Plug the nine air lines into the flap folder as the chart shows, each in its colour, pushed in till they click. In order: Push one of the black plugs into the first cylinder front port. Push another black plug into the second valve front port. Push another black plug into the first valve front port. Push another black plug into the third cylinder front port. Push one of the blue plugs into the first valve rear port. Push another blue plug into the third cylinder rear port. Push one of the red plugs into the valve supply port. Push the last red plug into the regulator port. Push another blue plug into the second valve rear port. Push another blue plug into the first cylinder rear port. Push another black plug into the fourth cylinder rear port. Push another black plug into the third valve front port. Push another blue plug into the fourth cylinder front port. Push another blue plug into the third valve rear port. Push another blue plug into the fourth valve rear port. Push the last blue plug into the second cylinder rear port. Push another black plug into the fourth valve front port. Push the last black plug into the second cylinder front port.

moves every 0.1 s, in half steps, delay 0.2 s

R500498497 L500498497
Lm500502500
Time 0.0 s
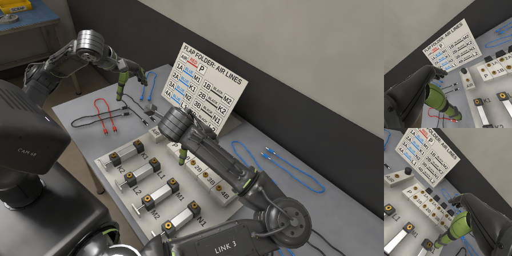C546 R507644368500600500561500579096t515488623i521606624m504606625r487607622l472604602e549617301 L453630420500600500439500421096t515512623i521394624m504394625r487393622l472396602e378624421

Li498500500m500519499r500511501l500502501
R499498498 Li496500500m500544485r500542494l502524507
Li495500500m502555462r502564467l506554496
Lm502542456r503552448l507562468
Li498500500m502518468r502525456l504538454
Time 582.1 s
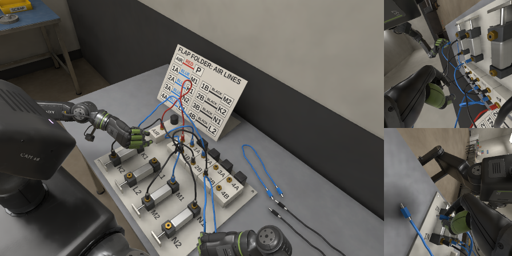C546 R516683315475577559411505455001t517535624i516557625m507545563r490543556l478542551e544623229 L468659392587534536462499593011t515472624i515434625m506457574r490460566l479461560e344641399

R436486533505504506500t502530486
R438488535505504506500
R438488535504504507500
R442490534503504510500
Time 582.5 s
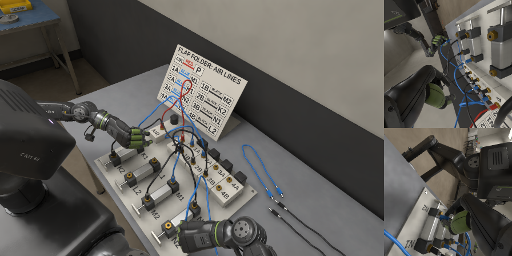C546 R502680322475575562409504458001t517535624i516557625m507545563r490543556l478542551e546627233 L468659392587534536462499593011t515472624i515434625m506457574r490460566l479461560e344641399

R460498524
R479508513
R487510509
R488510508
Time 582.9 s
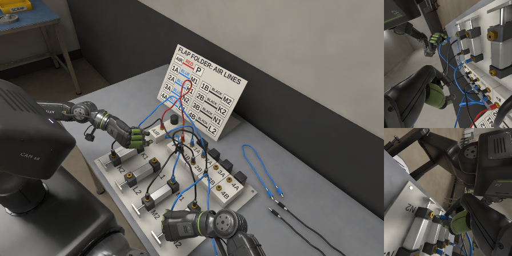C546 R492679328472572563408500460001t517535624i516557625m507545563r490543556l478542551e549634239 L468659392587534536462499592011t515472624i515434625m506457574r490460566l479461560e344641399

R493506504
hold
hold
hold
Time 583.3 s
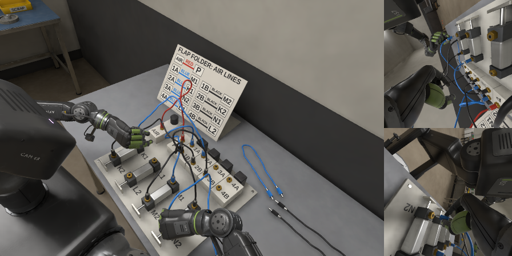C546 R490681329472572563408500460001t517535624i516557625m507545563r490543556l478542551e549637242 L468659392587534536462499593011t515472624i515434625m506457574r490460566l479461560e344641399

hold
Rt501530486
R502500499
hold
hold
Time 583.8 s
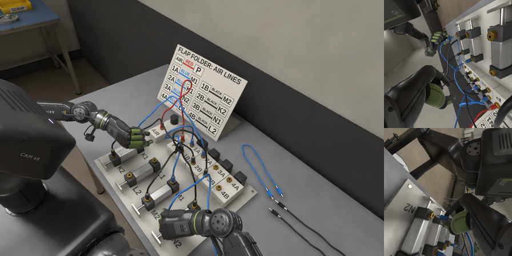C546 R490681329472572563408500460001t517535624i516557625m507545563r490543556l478542551e549637242 L468659392587534536462499593011t515472624i515434625m506457574r490460566l479461560e344641399

hold
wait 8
R499506496511500501500
R499514493521500503500
R499510493517500501500
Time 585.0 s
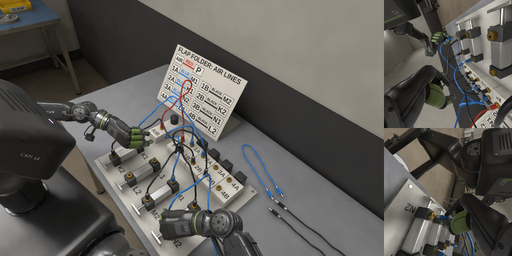C546 R490682329472572563408500460001t516535624i516557625m507545563r490543556l478542551e549637242 L468659392587534536462499593011t515472624i515434625m506457574r490460566l479461560e344641399

hold
hold
hold
hold
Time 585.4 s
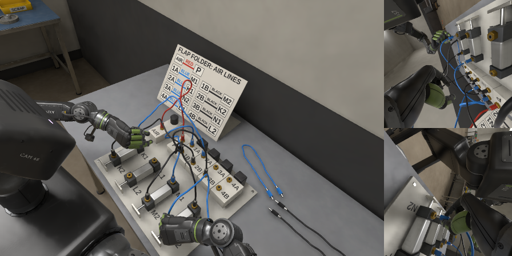C546 R490683328472565571408503461001t516535624i516557625m507545563r490543556l478542551e548635237 L468659392587534536462499593011t515472624i515434625m506457574r490460566l479461560e344641399

hold
R497498500
hold
hold
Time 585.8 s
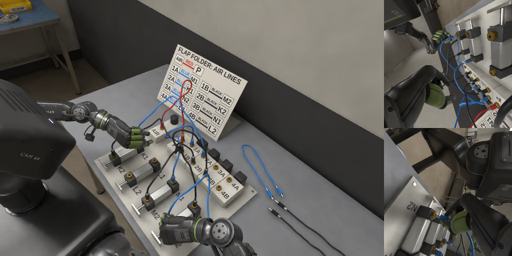C546 R490683329472565571408503461001t516535624i516557625m507545563r490543556l478542551e548635238 L468659392587534536462499593011t515472624i515434625m506457574r490460566l479461560e344641399

hold
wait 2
Rt501529486
hold
R500500500
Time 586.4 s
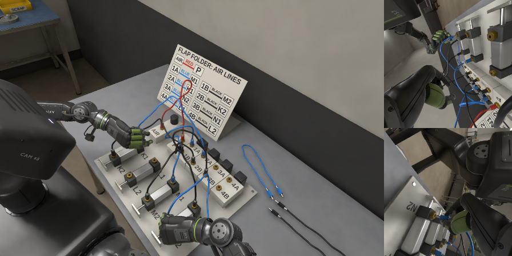C546 R490683329472565571408503461001t516535624i516557625m507545563r490543556l478542551e548635238 L468659392587534536462499593011t515472624i515434625m506457574r490460566l479461560e344641399

R500502500
R499504498
R499504498
R500506500
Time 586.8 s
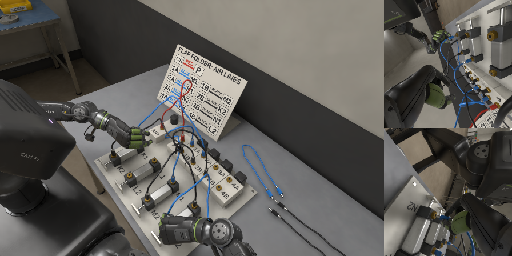C546 R490684329472565571408503461001t516536624i516557625m507545563r490543556l478542551e548635238 L468659392587534536462499593011t515472624i515434625m506457574r490460566l479461560e344641399

R500508500
R499508498
R499506498
R500504500
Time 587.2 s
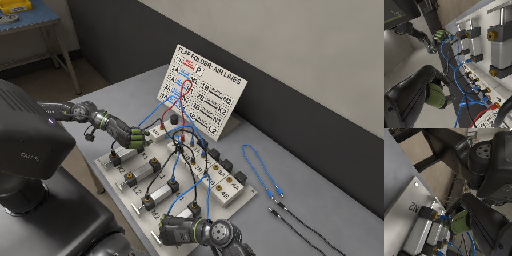C546 R490685329472565571408503460001t516536624i516557625m507545563r490543556l478542551e548636238 L468659392587534536462499593011t515472624i515434625m506457574r490460566l479461560e344641399

hold
hold
R501504502498500501500
R501508502498500504500
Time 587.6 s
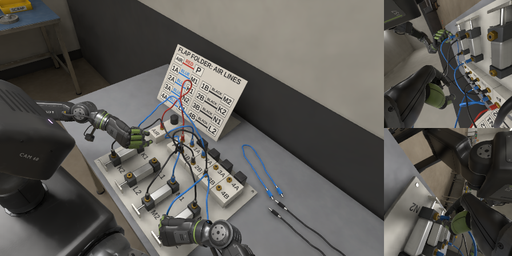C546 R490686329472565571408503461001t515536623i516557625m507545563r490543556l478542551e548636238 L468659392587534536462499593011t515472624i515434625m506457574r490460566l479461560e344641399

R501512502497500505500
R501514502497500505500
R501516502498500504500
R501518502498500504500
